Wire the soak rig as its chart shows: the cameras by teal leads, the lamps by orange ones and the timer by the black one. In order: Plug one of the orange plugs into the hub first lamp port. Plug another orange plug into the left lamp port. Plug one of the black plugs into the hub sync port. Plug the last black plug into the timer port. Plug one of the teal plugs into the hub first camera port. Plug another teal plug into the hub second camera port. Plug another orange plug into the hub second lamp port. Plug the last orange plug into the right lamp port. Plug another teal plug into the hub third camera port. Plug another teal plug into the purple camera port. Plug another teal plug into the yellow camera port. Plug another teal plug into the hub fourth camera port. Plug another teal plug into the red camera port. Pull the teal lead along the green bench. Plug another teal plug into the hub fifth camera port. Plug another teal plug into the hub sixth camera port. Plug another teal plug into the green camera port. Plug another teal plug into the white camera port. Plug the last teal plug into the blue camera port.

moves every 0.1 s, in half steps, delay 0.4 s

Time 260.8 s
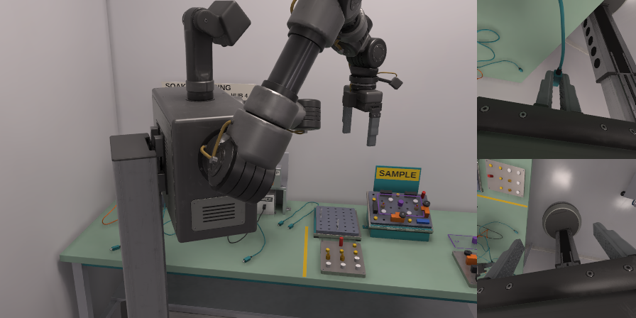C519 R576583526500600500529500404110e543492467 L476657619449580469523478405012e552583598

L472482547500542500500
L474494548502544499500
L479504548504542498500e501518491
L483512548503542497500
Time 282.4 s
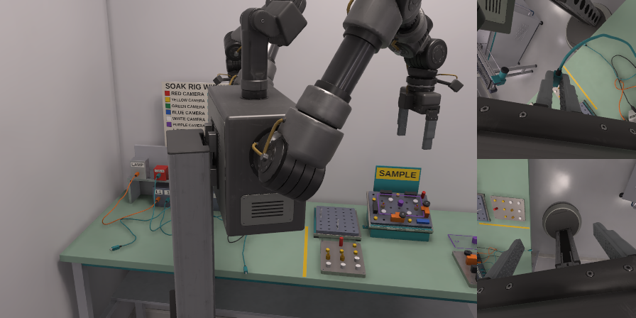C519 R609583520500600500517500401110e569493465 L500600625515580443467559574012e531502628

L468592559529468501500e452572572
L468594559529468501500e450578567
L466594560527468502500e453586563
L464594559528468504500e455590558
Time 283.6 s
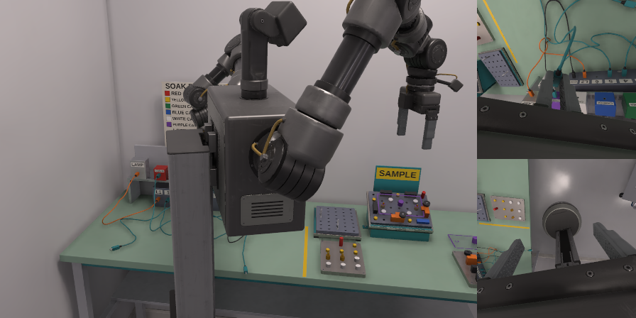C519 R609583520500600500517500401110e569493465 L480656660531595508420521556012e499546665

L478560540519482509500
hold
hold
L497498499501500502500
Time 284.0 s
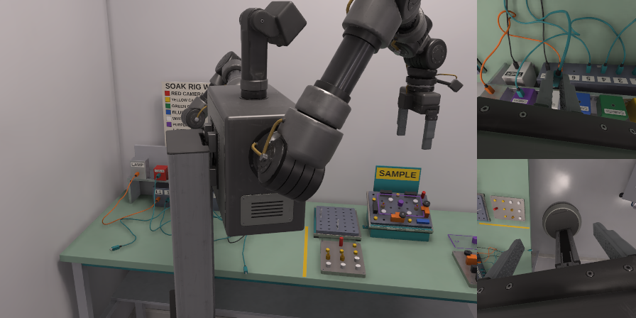C519 R609583520500600500517500401110e569493465 L474676672520593530409507541012e491562667

hold
hold
L499522513501494502500
L499544529503488501500
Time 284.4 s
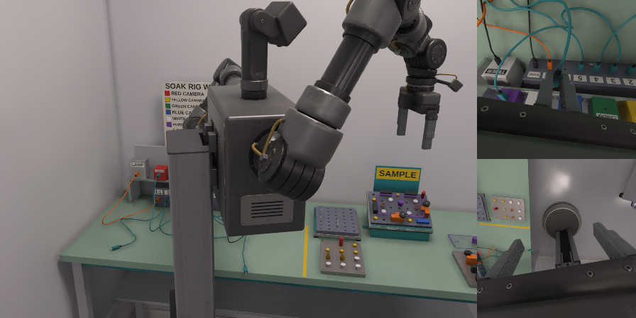C519 R609583520500600500517500401110e569493465 L473679674518592535408503539012e490564668

L499566539503482503500
L501572545503478503500
L502568540503480503500
L501556532503484503500
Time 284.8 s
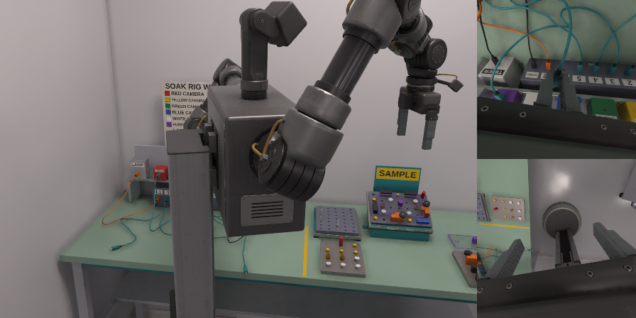C519 R609583519500600500517500401110e569493465 L472683676516592536406502535012e489566668

L499546524501488502500
L501538519501492502500
L502534514500494500500
L504534514500496500500
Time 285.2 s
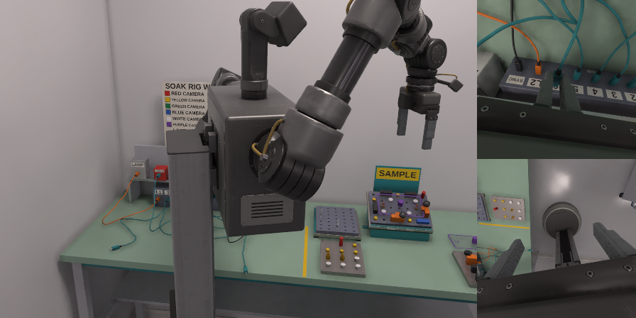C519 R609583520500600500517500401110e569493465 L472697684510591539403500523012e486574668

L504536514500496500500
L502532514500496500500
L499520509500496500500
hold
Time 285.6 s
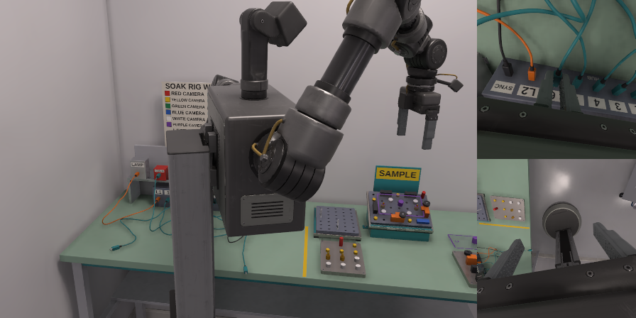C519 R609583519500600500517500401110e569493465 L473704688508591540402500518012e484580667

hold
hold
hold
L500500506502500499500
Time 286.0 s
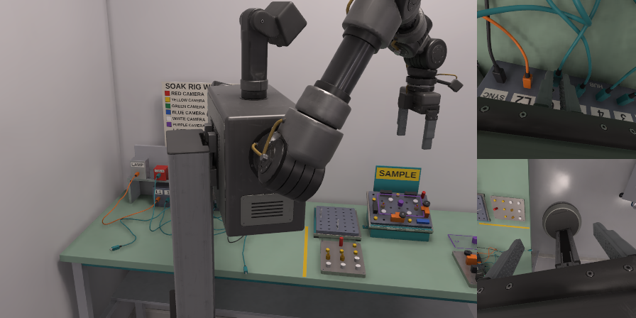C519 R609583520500600500517500401110e569493465 L473709690507591540401500516012e483583666

L502500514
L502500516503500501500
L502500516
L502500514
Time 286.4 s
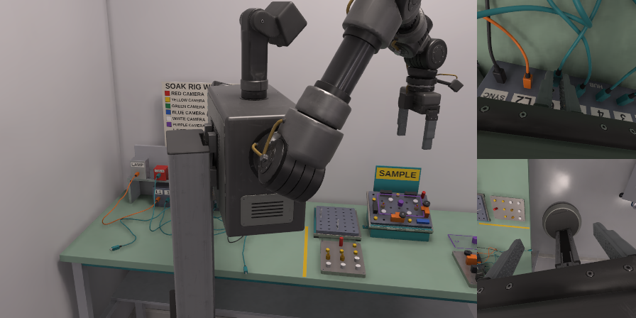C519 R609583519500600500517500401110e569493465 L473709690507591540401500516012e483583666

L504498514
L503500518
L504500520
L505500522
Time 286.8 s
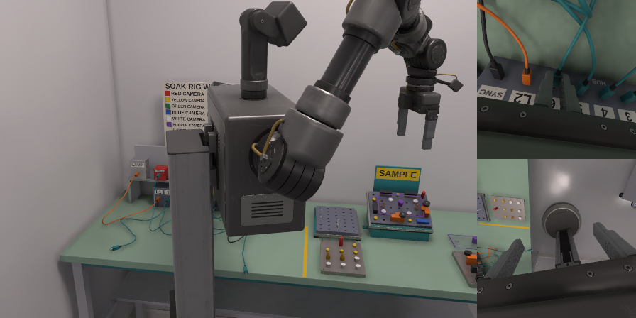C519 R609583519500600500517500402110e569493466 L473709693506591541401500516012e483584666

L504500524
L504500524
hold
L504500516
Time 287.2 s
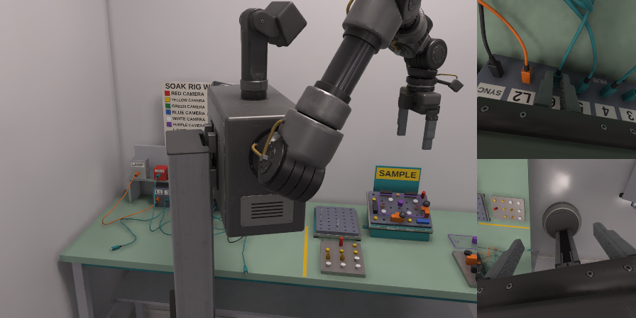C519 R609583519500600500517500402110e569493466 L474709694506592540401499516012e483583667

L504500514
L502500506504500498500
L500500496
L500500494
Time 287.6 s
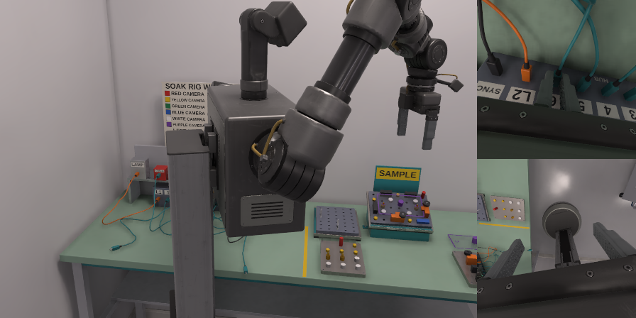C519 R609583519500600500517500402110e569493465 L474709695506592540401500516012e483583667

hold
hold
L501500493498500501513
hold
hold
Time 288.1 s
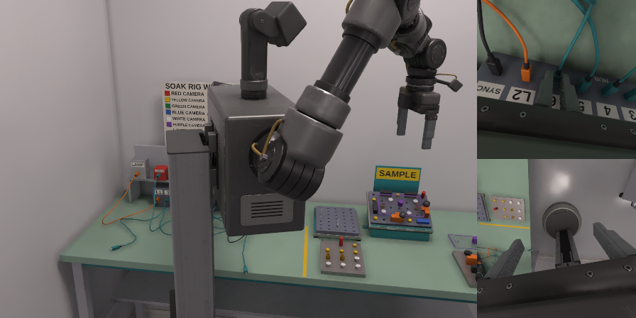C519 R609583520500600500517500401110e569493465 L474709695506591541401500516012e483583667

hold
L499496498
L497480488
L494460476500502500505
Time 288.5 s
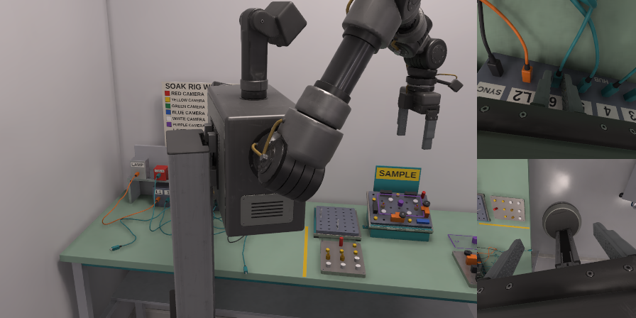C519 R609583520500600500517500401110e569493465 L474709695506591541401500515025e483583667

L493450468500504500500
L492446464497510499500
L487442460494520500500
L483438455490530502500
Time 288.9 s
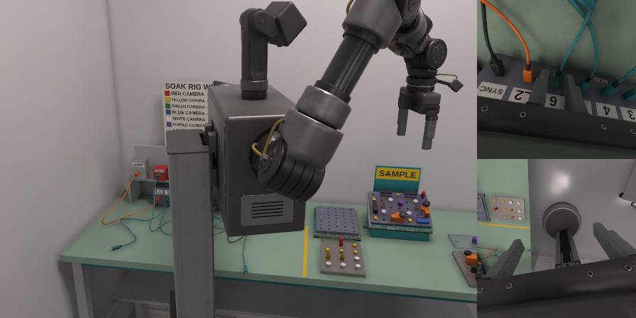C519 R609583520500600500517500401110e569493465 L474707693506591541401500516030e484580667

L479436450490536502500
L477436451488540503500
L478440453489540505500e518478501
L479444455489540505500e518484501
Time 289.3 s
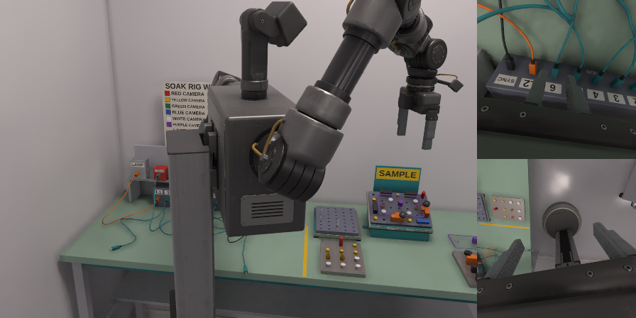C519 R609583519500600500517500401110e569493465 L471695686509592538403500525030e487571668

L480452456490540506500
L480460463490540506500
L481470469492540506500
L479474472492540506500
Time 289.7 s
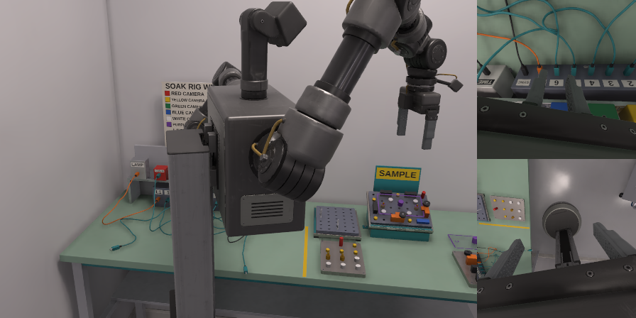C519 R609583520500600500517500401110e569493465 L467683676515595527413500549030e491566668

L479480476492540508500
L480486478493538509500
L482492482494538511500
L482494484494540511500
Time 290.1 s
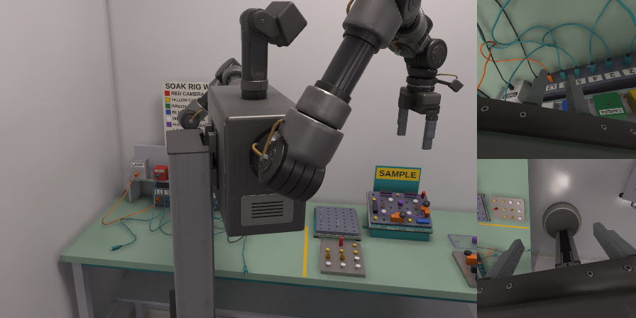C519 R609583520500600500517500401110e569493465 L463675669517597517430500572030e493564668

L480500484493540509500
L479506485496538510500
L480512484496538510500
L480516484496540512500
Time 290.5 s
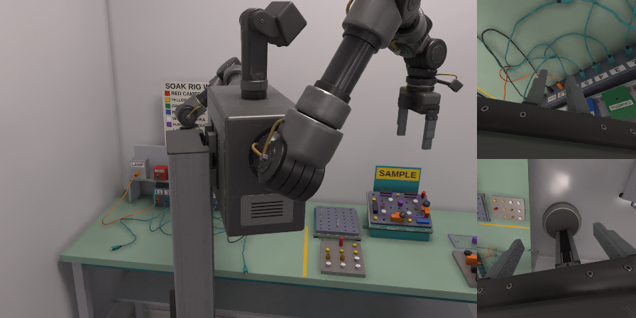C519 R609583520500600500517500401110e569493465 L459673665514599508452500588030e494563668

L482522484498540512500
L482530482498538512500
L481538480501538513500
L480544478501538513500
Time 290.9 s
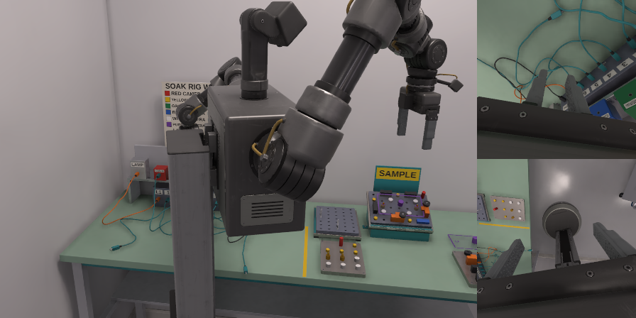C519 R609583520500600500517500401110e569493465 L455674662508600502478500597030e495564668

L482554477501540513500
L481562475501540513500
L483568475503540512500
L483570475505538511500
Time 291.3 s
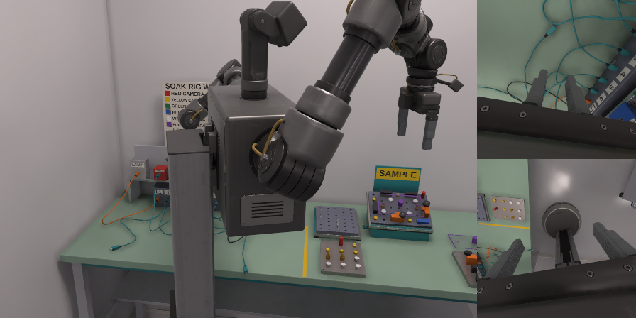C519 R609583520500600500517500401110e569493465 L451681658500600500505500600030e492567668

L483568475505536511500
L484560478504532509500
L490538487502520506500
hold
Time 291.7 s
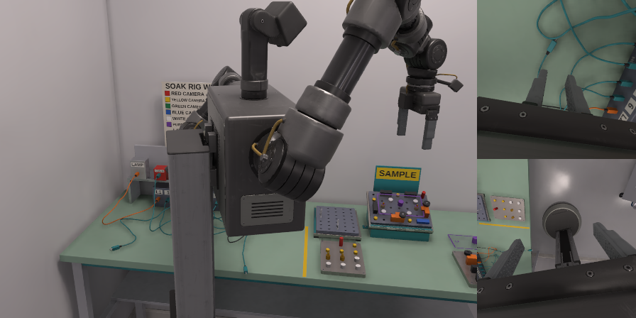C519 R609583520500600500517500401110e569493465 L448693654492600503532500595030e486575667

hold
hold
hold
L496522500502506506493
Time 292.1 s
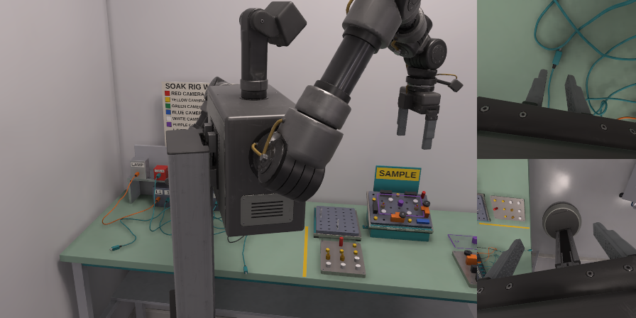C519 R609583520500600500517500401110e569493465 L445704650488599507549500587030e481582666

L494546500506512510500
L492556501506512510500
L493548503505510507500
L492538506
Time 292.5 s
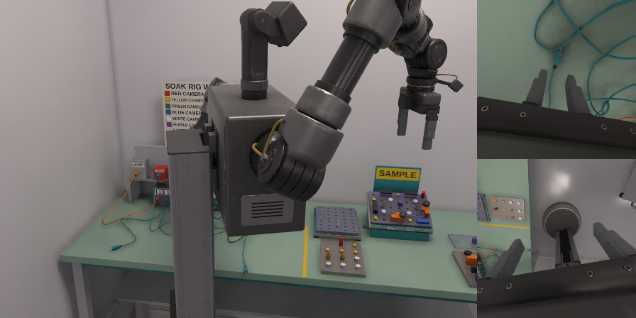C519 R609583519500600500517500401110e569493465 L445704650488599507549500587030e480582666

L492530506
L490524506
L490520506
L493512503
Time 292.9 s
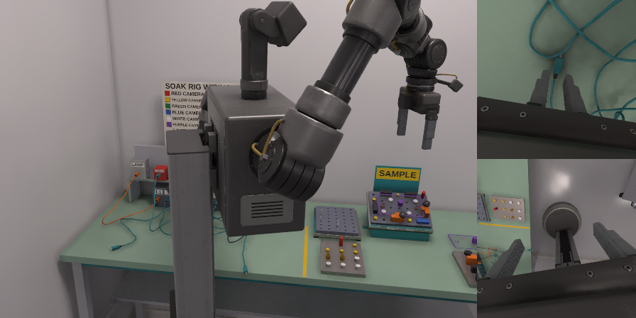C519 R609583520500600500517500401110e569493465 L444714651483598511555500583023e476590664

hold
hold
L500498500500500500477
hold
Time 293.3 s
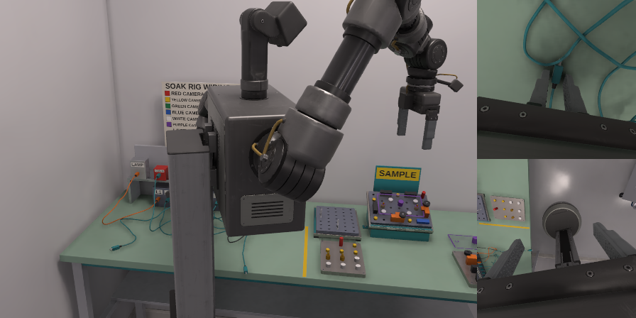C519 R609583520500600500517500401110e569493465 L442719652483598512556500583023e474594663

hold
L500500500
hold
hold
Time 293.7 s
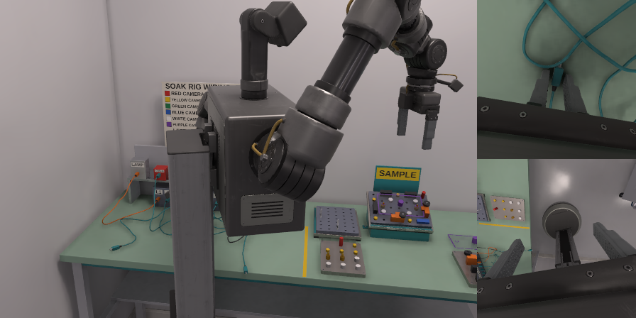C519 R609583520500600500517500401110e569493465 L441719652483598512556500583012e474593663

L517492489
L532478478500504500500
L529454475500510500500
L517430478500516500500
L504414483499520498500
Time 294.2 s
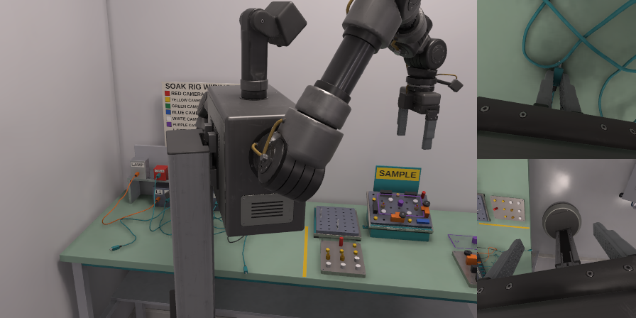C519 R609583520500600500517500401110e569493465 L442719651483598512556500583012e474593663

L496408486497524499500
L486400486497528497500
L479394485495530493500
L472392486495530493500
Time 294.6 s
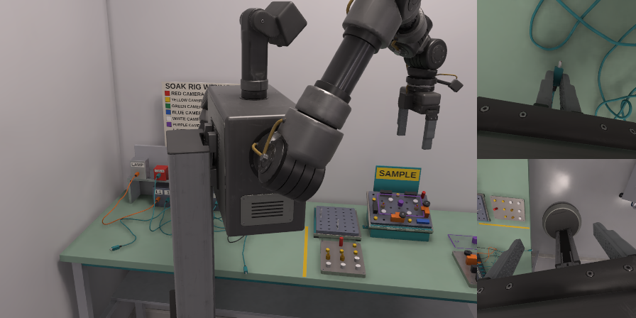C519 R609583520500600500517500401110e569493466 L446706647484598513563500577012e479584666

L471394488493532494500
L473398498493534494500
L478406509495536493500
L486426528496538495500
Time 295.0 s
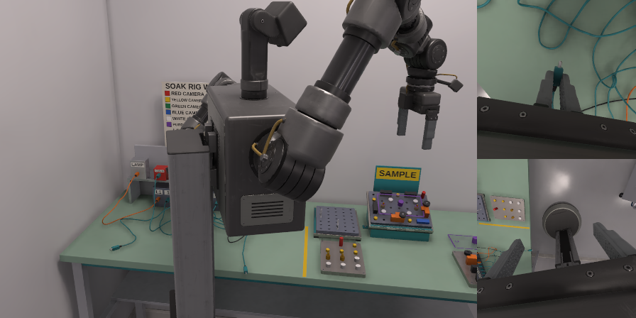C519 R609583520500600500517500401110e569493466 L443685644489599513577501563012e484575667

L493452546499540498500
L504484568502542499500
L512508582504540500500
L520530594507538501500
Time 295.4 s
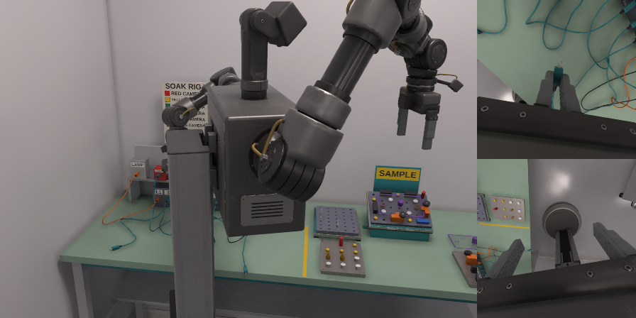C519 R609583519500600500517500401110e569493466 L438667646494599511590500543012e488571668

L525542600507536501500
L526548600507532501500
L526548598509530501500
L522540584509526501500
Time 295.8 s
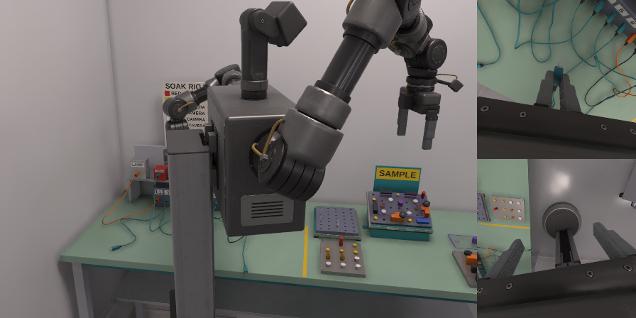C519 R609583520500600500517500401110e569493465 L441667661498599514599500516012e492568668

L517532571507522501500
L512522556504516500500
L509514546503512501500
L506508541501508502500
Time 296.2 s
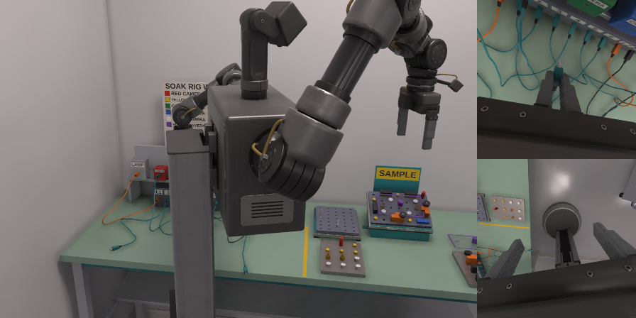C519 R609583520500600500517500401110e569493465 L446677680501598519600499495012e492569668

L507506536500506500500
L504504524500504500500
hold
hold
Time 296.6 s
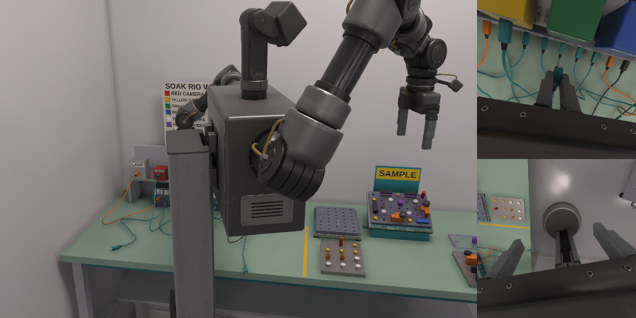C519 R609583520500600500517500401110e569493465 L448680691503598520599500486012e490570668

hold
hold
L502500506502500499500
L503500512
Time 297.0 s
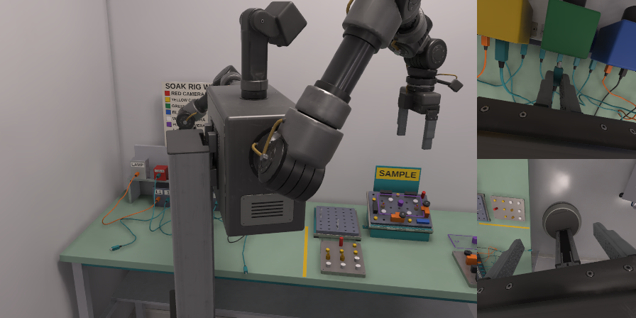C519 R609583520500600500517500401110e569493465 L448681694503598520599500484012e490571668

L502500514502500499500
L502498514
L502498514
L502498514
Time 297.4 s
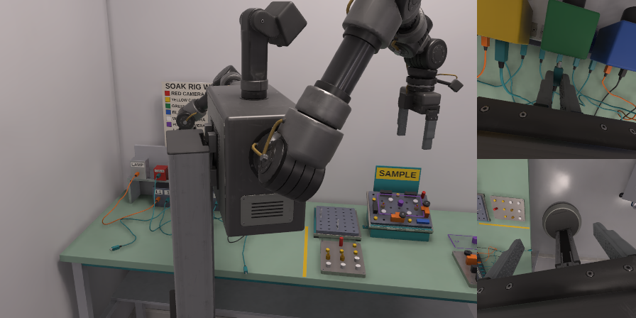C519 R609583520500600500517500401110e569493465 L449681695503598521599500484012e490571668

L502500516
L503500518
L505500522
L504500524
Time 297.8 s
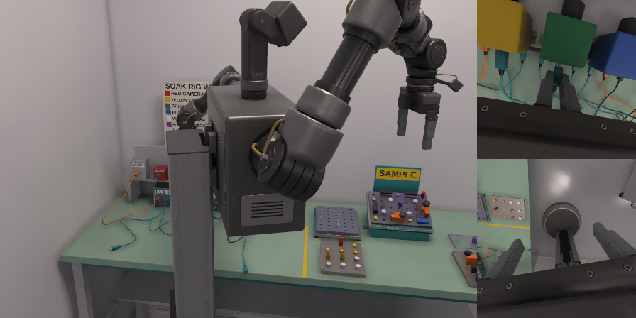C519 R609583519500600500517500402110e569493465 L449681697503598521599500484012e489571668

hold
L503500518
hold
L504500514
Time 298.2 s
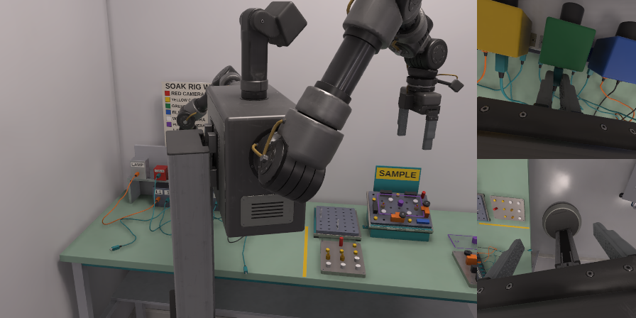C519 R609583519500600500517500402110e569493466 L449681699503598520599500484012e489571668

L502500504
L500500496
L500500494
hold
L501500493498500501500
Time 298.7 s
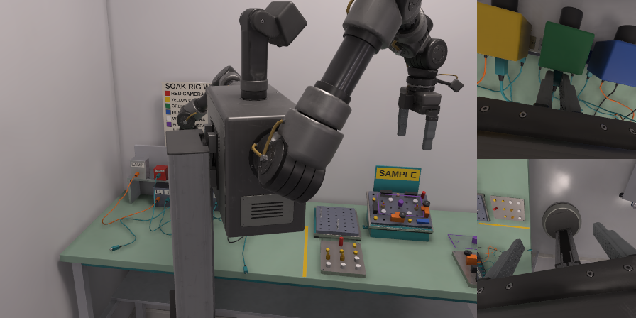C519 R609583519500600500517500402110e569493465 L449681699503598520599500484012e489571668

hold
hold
L501500493497500499513
hold
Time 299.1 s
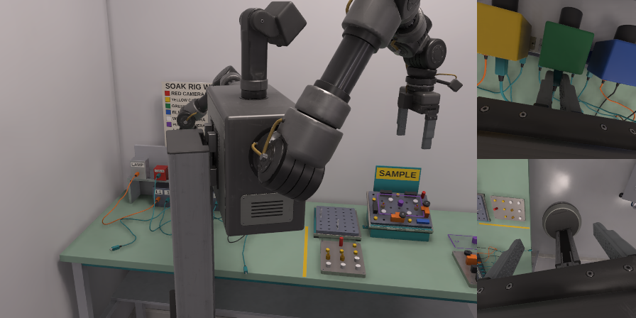C519 R609583520500600500517500401110e569493465 L449681699503598522599500484012e490571668

hold
hold
L497488493
L495470483
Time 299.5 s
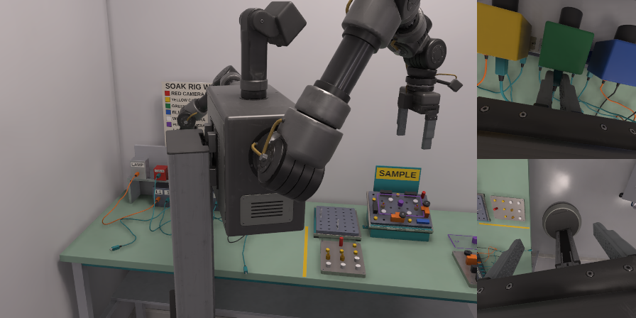C519 R609583520500600500517500401110e569493465 L449681698503598521599500484022e490571668

L501458471500500500505
L512458462498500501500
L532470452496500500500
L558486441492500501500
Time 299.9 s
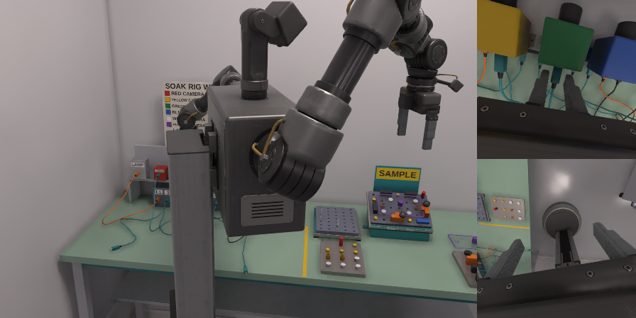C519 R609583520500600500517500401110e569493465 L449679697503598521599500484025e491570668

L580500432489498500500
L591506427487498501500
L595506426487498501500
L594508424487500501500
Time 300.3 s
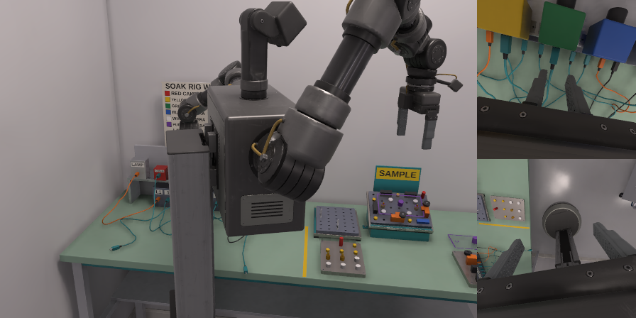C519 R609583519500600500517500401110e569493466 L453672689503598519599500484030e499564668

L592510425487500501500
L594512424487498501500
L593512426488498503500
L593514426488498503500
